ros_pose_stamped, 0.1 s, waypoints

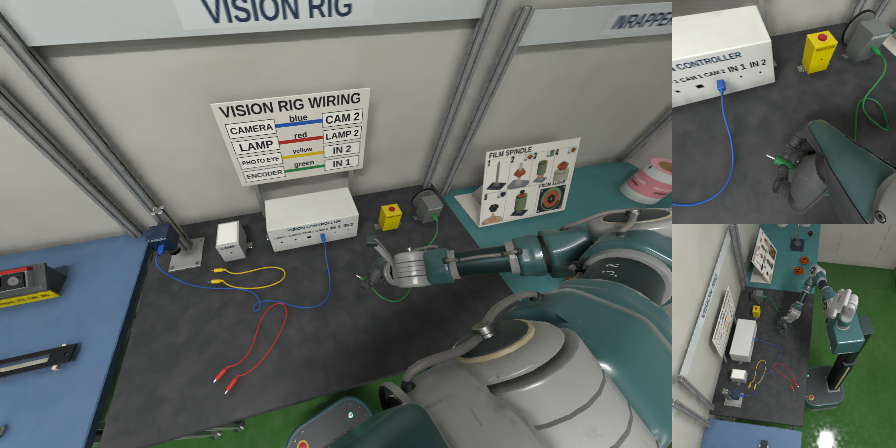R 368 -262 61, 13 57 -81, 57 -72 -41, 1, tips 18 34 106, 19 57 108, 7 44 65, -10 42 57, -22 41 52. Base. Camera 120 -42 713, 57 -30 -77, -47 -88 0
pose: {position: {x: 0.3677, y: -0.2619, z: 0.0615}, orientation: {x: -0.914, y: -0.267, z: -0.152, w: 0.266}}
gripper: {position: 0.0011}
thumb: {thumb_x: 0.0178, thumb_y: 0.0343, thumb_z: 0.1059}
index: {index_x: 0.0188, index_y: 0.0567, index_z: 0.1078}
middle: {middle_x: 0.0066, middle_y: 0.0442, middle_z: 0.0646}
ring: {ring_x: -0.0099, ring_y: 0.0425, ring_z: 0.0573}
little: {little_x: -0.0218, little_y: 0.0409, little_z: 0.0519}
base: {forward: 0.0000, left: 0.0000, turn_left: 0.000}

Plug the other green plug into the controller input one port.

pose: {position: {x: 0.4017, y: -0.2645, z: 0.0612}, orientation: {x: -0.935, y: -0.139, z: -0.157, w: 0.287}}
gripper: {position: 0.0000}
thumb: {thumb_x: 0.0176, thumb_y: 0.0376, thumb_z: 0.1044}
index: {index_x: 0.0195, index_y: 0.0525, index_z: 0.1058}
middle: {middle_x: 0.0066, middle_y: 0.0439, middle_z: 0.0645}
ring: {ring_x: -0.0101, ring_y: 0.0419, ring_z: 0.0586}
little: {little_x: -0.0213, little_y: 0.0411, little_z: 0.0532}
base: {forward: -0.0001, left: 0.0000, turn_left: 0.000}
